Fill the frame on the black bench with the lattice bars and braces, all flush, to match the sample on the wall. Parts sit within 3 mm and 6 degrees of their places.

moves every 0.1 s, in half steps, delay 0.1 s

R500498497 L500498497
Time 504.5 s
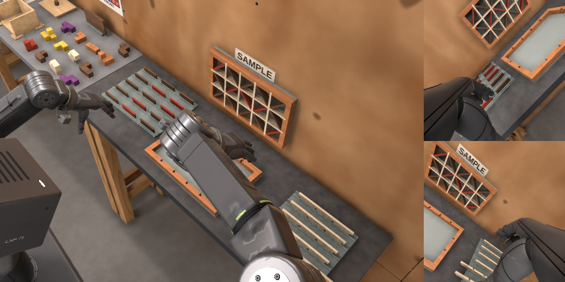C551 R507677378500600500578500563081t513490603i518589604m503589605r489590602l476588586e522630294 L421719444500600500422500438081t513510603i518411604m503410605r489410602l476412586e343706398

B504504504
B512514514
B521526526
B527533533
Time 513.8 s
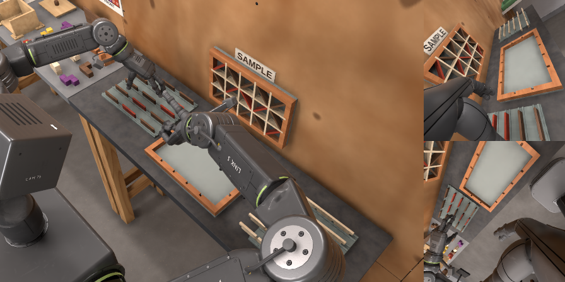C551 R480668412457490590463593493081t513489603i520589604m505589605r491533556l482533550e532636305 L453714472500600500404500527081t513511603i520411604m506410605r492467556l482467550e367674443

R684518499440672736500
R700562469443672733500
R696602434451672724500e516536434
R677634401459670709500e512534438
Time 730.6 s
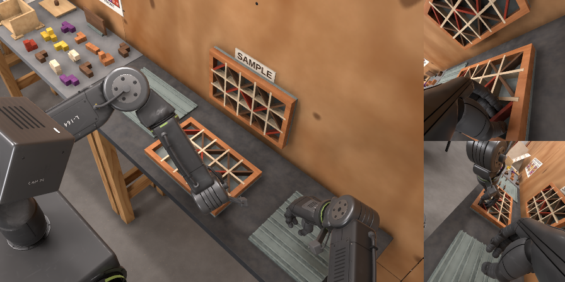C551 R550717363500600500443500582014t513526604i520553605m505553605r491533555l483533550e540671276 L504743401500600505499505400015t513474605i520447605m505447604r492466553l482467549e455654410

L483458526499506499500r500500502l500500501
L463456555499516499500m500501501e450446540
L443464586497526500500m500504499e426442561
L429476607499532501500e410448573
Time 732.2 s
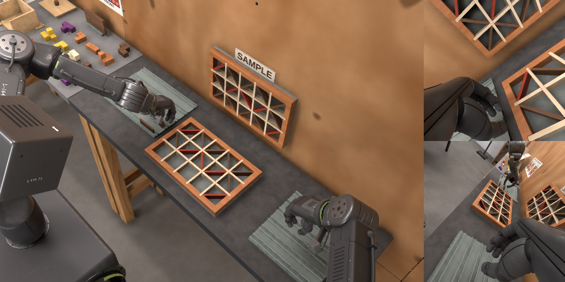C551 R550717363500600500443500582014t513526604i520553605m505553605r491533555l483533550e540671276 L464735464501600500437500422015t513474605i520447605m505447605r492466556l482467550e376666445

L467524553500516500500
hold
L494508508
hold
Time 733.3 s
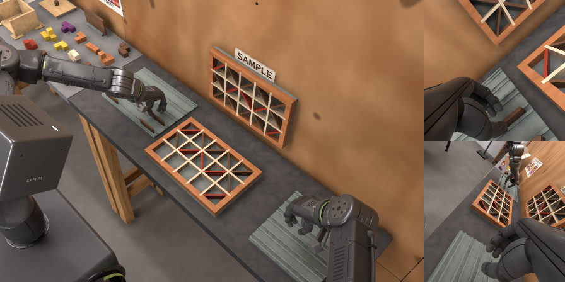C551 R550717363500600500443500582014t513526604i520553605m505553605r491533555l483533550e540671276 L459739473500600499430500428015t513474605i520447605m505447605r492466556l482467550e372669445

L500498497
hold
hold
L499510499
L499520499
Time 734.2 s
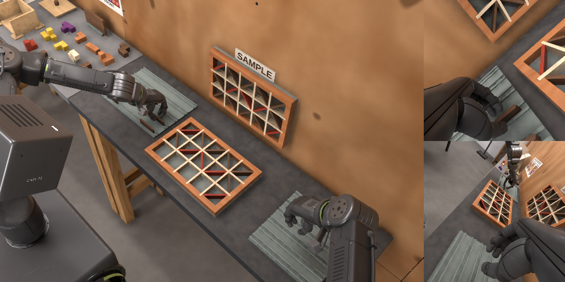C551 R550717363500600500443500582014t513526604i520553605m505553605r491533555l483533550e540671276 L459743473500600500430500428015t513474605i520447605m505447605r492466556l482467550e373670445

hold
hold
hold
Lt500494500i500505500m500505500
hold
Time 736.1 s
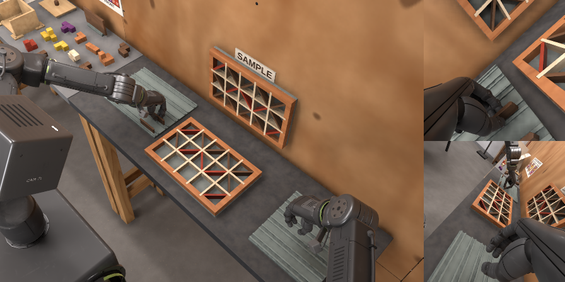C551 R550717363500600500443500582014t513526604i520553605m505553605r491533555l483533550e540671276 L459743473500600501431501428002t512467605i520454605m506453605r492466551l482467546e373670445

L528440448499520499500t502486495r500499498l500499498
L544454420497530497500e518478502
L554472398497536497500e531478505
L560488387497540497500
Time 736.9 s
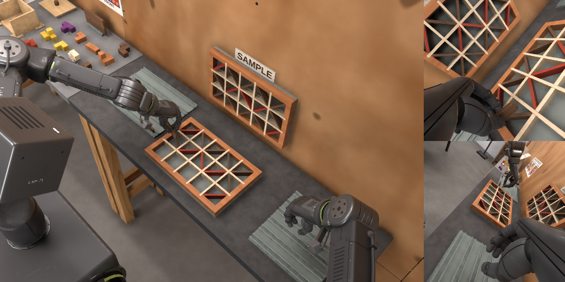C551 R550717363500600500443500582014t513526604i520553605m505553605r491533555l483533550e540672276 L473733448502600499412501453001t512467605i521454605m506453605r492465548l482465543e380666446

L562500383496542496500e576492504
L563500382496542496500e584490500
L560506387496542496500
L558510391496540496500
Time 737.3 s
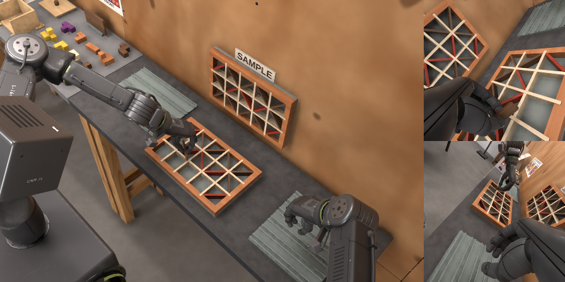C551 R550717363500600500443500582014t513526604i520553605m505553605r491533555l483533550e540671276 L485733427504600496403503478001t512467605i521454605m506453605r492465547l482465543e395664447

L549516408497534497500
L536522430497526497500
L521522454497516497500
hold
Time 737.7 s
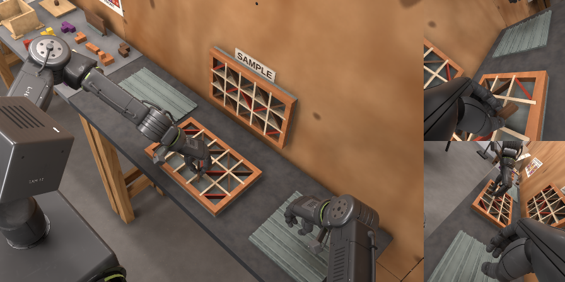C551 R550717363500600500443500582014t513526604i520553605m505553605r491533555l483533550e540671276 L493736412504600494400504496001t512467605i521454605m506453605r492465547l482465543e406666446

hold
hold
L499500499
hold
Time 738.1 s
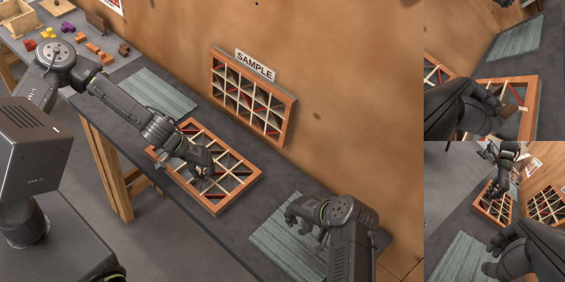C551 R550717363500600500443500582014t513526604i520553605m505553605r491533555l483533550e540671276 L494737411505600493400505498001t512467605i521454605m506453605r492465547l482465543e406667446

L499500499
L496504496499496496500
L495510494498494491500
L495514494
L495514497500498494500
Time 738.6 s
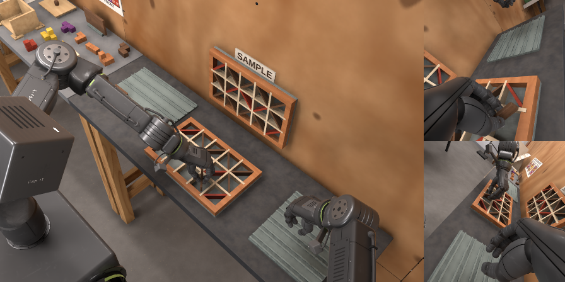C551 R550717363500600500443500582014t513526604i520553605m505553605r491533555l483533550e540671276 L494738410507599492400507496001t512467605i521454605m506453605r492465547l482465543e406669446

L496512501504502499500
L497508503510504499500
L498504504513504499500
L500502503513500499500
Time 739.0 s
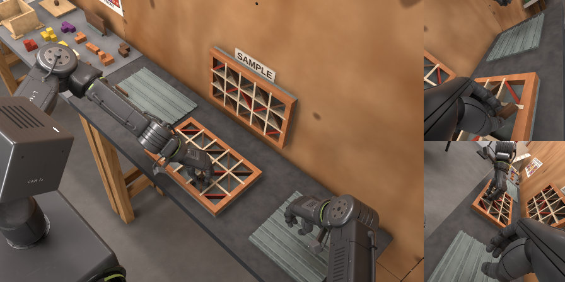C551 R550717363500600500443500582014t513526604i520553605m505553605r491533555l483533550e540671276 L494740410509600496400509497001t512467605i521454605m506453605r492465547l482465543e405672446

L500500500510496499500
L500500500507492499500
L501500499506490500500t503486495i498508497r499499499
L501500499504488499500
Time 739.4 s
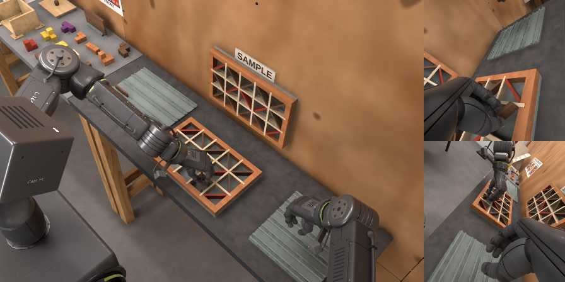C551 R550717363500600500443500582014t513526604i520553605m505553605r491533555l483533550e540671276 L494740411509600501401509495002t512467605i521454605m506453605r492465547l482465543e406672446

L500500497503496500500
L497500497503504500500e504496499
L496502498503510500500e500490500
L496502498501510499500
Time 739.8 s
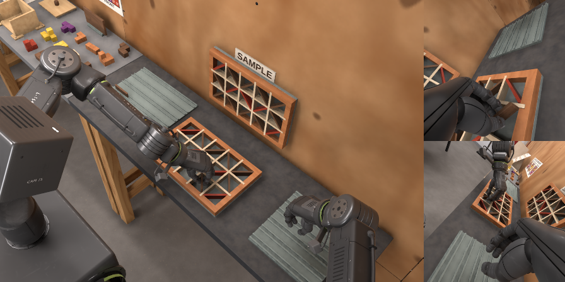C551 R550717363500600500443500582014t513526604i520553605m505553605r491533555l483533550e540671276 L494740411509600503401509494001t512468605i520454605m505453605r491464547l482465543e407673446

L497504497501506499500
L499502496501500499500
L499508496501496501500
L497514497
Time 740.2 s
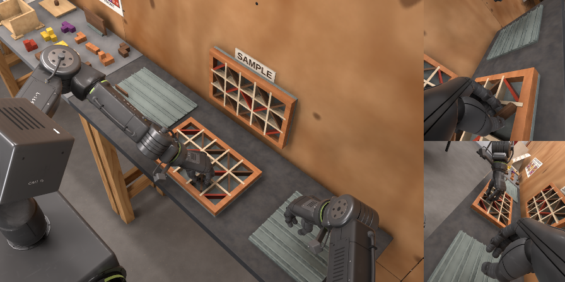C551 R550717363500600500443500582014t513526604i520553605m505553605r491533555l483533550e540672276 L494741410509600504401509496001t512468605i520454605m505453605r491464547l482465543e408673446

L497520497
L497520497
L499514499
L499508499
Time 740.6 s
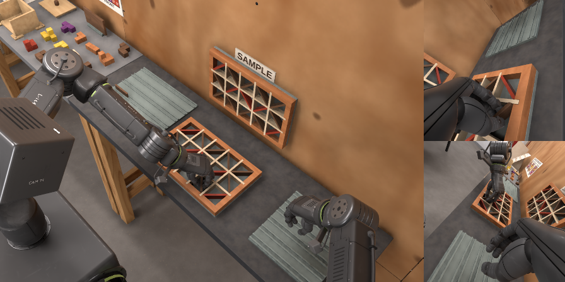C551 R550717363500600500443500582014t513526604i520553605m505553605r491533555l483533550e540672276 L494744410508600504400509495001t512467605i520454605m505453605r491464547l482465543e408675446

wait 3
Lt502493498i499504499m500502499
Lt500499500i500500501m500500501
Lt500501500i500499500m500499500
Lt500502500i500498500m500498500
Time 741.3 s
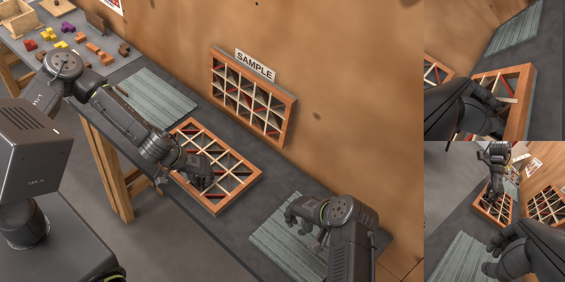C551 R550717363500600500443500582014t513526604i520553605m505553605r491533555l483533550e540672276 L494744410508600504400509495003t512469605i521453606m506452606r491464547l482465543e408675446

L499500499i500498499m500497499
Lt500503500i500497500m500496500
Lt501507500i500494500m500492501r500501503l500501502
Li500493500m500492501
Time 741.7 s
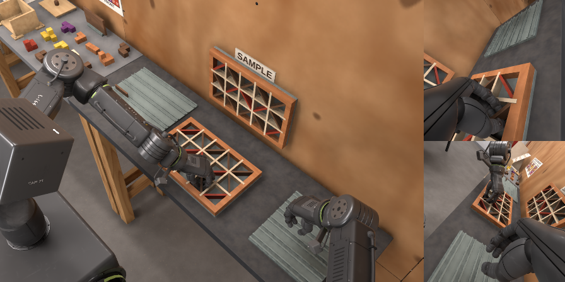C551 R550717363500600500443500582014t513526604i520553605m505553605r491533555l483533550e540672276 L494744410508600504400509495006t511470605i520452605m505451604r491464547l482465543e408675446

Lt501507500i500492500m500491501r500502506l501502505
Li500492501r500500503l500500503
L503498500t501504500i500492501m499491502r500500503l500500503
L503496500r500500502
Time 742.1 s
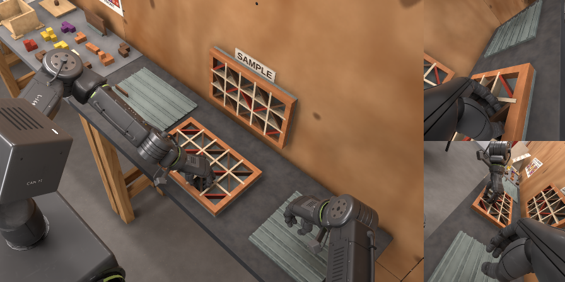C551 R550717363500600500443500582014t513526604i520553605m505553605r491533555l483533550e540672276 L494744410509600504400509496013t512474604i519449604m505449604r491465552l481466548e408675446

L503484500t502504500i501493501m499490502
L501468501i501494502m499490503l501500501
L489454518500492500500t502502501r500500501
L465448545499482501500t500498500i501497501m500498501e450464507
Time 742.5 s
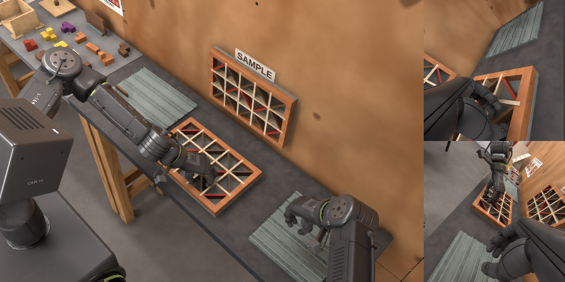C551 R550717363500600500443500582014t513526604i520553605m505553605r491533555l483533550e540672276 L494742410508600504400509495022t514478604i519444605m505441606r491466554l482466549e408674446

L441454575499470501500t499497500i501502500m501503500l500501501e419464511
L424470595497464503500t499497500i500504499m501507499r500501501
L416484607496458504500i500504499
L416494613496456504500m500504499
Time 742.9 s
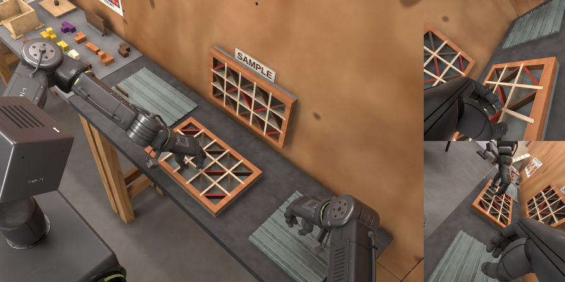C551 R550717363500600500443500582014t513526604i520553605m505553605r491533555l483533550e540671276 L486735422507600504402508480018t513475604i520445605m505444606r491466555l482467550e397668447

L414498614496456504500
L414498614497456505500i500501500e407502489
L414498614497456505500e417500486
L414498614497456505500e423500483
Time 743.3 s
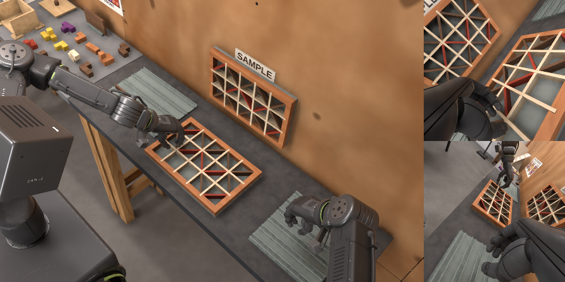C551 R550717363500600500443500582014t513526604i520553605m505553605r491533555l483533550e540671276 L470734442504600502412504454015t513475604i520447605m505447605r491467555l482467550e376669446

L415502611497456505500e430506482
L416508607498458504500e439510482
L426516591498462504500
L442526568500472503500
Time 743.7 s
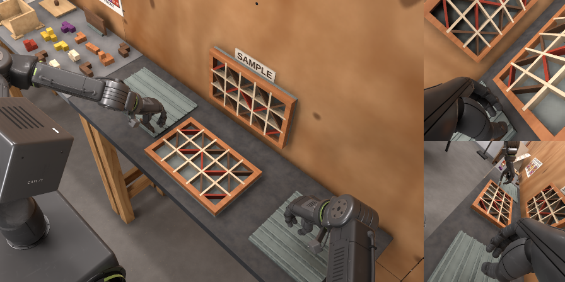C551 R550717363500600500443500582014t513526604i520553605m505553605r491533555l483533550e540672276 L458735458502600501423502436015t513475604i520447605m505447605r491467555l482467550e367670443

L464526540500482503500
L482518522
hold
L499500501500498500500
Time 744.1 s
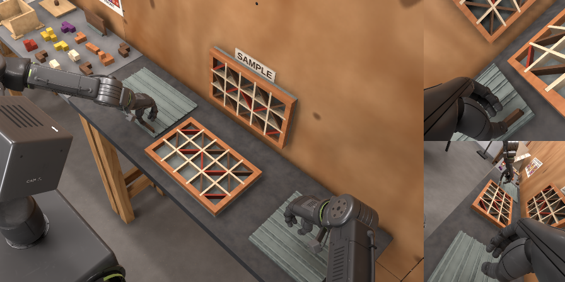C551 R550717363500600500443500582014t513526604i520553605m505553605r491533555l483533550e540671276 L452739465500600500430500429015t513475604i520447605m505447605r491467555l482467550e363672442

L499498499
hold
L499500499
L497510497
L495518497
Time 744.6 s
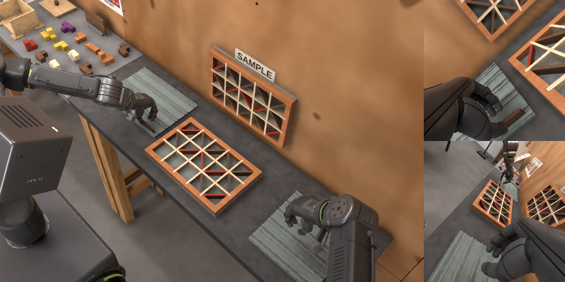C551 R550717363500600500443500582014t513526604i520553605m505553605r491533555l483533550e540671276 L452739465500600500431500428015t513475604i520447605m505447605r491467555l482467550e363672442

L495524497
L495524497
hold
L497508497
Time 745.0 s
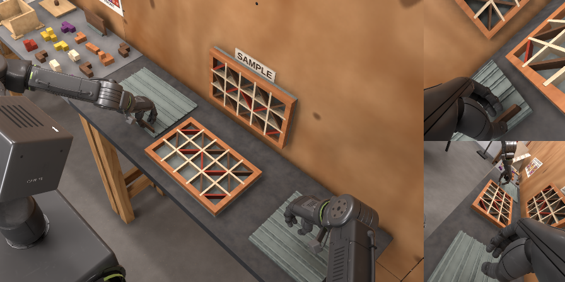C551 R550717363500600500443500582014t513526604i520553605m505553605r491533555l483533550e540671276 L451742465500600500431500428015t513475604i520447605m505447605r491467555l482467550e364673442

hold
hold
hold
Lt500498500i500502500m500503500
Lt500495500i500504500m500505500
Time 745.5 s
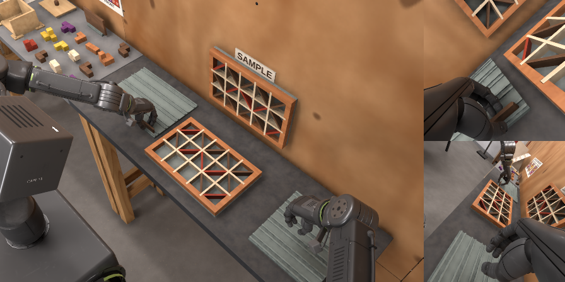C551 R550717363500600500443500582014t513526604i520553605m505553605r491533555l483533550e540671276 L451744465500600500431500428015t513475604i520447605m505447605r491467555l482467550e364673442

Lm500505500
Lt500495500i500504500m500505500
Lt500496500i500504500m500505500
Lt500495500i500504500m500505500
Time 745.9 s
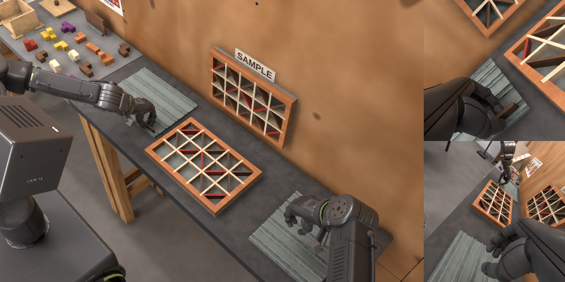C551 R550717363500600500443500582014t513526604i520553605m505553605r491533555l483533550e540671276 L451744465500600500431500428005t513470605i520452605m505452606r491467555l482467550e364673442

Lt500500499i500505500m500500499
Lt500496498i499501499m500503498
Lt500490496i499503498m500505497r500500499l501500499
Lt501485495i498504498m499507497r500500497l501500498
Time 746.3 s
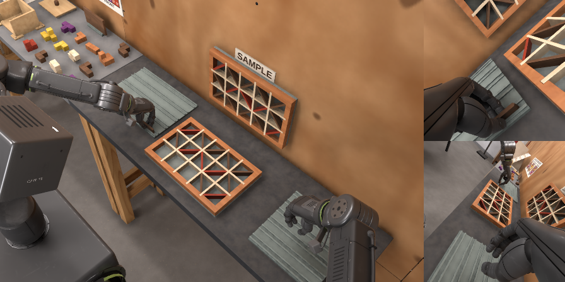C551 R550717363500600500443500582014t513526604i520553605m505553605r491533555l483533550e540671276 L451743465500600500431500428004t513470605i521454606m505453605r491467555l482467550e364673442

L499496499i499506498m499507497
L499482499m499508497l501500498
L500466497500498500500r500500498l501500498
L514448482500490500500r500500498
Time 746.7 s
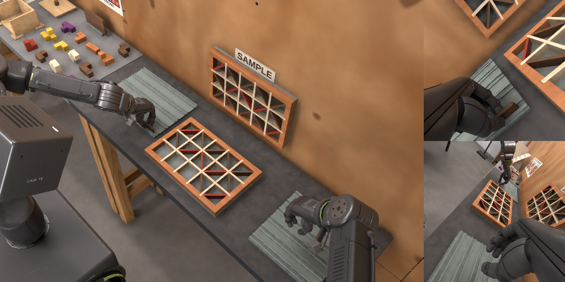C551 R550717363500600500443500582014t513526604i520553605m505553605r491533555l483533550e540671276 L451743465500600500431500428002t513467604i520453605m505453606r491467553l482467548e363673442

L530440462501480499500r500500498l500500498
L549450435500470497500e560476519
L561466418502460496500r500500498l500500498e592476525
L569484409502456496500e618482526
